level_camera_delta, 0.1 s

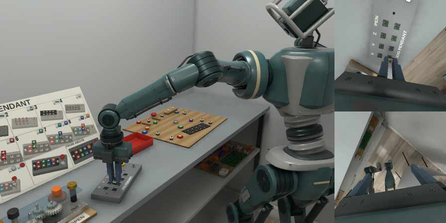R 662 344 1420, 0 100 0, 98 0 18, 110. L -163 488 772, 1 100 1, 97 -1 -24, 12. Base. Camera 549, 0 33 95, 100 0 0

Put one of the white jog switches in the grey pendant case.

L497509498500501501488 B500500500
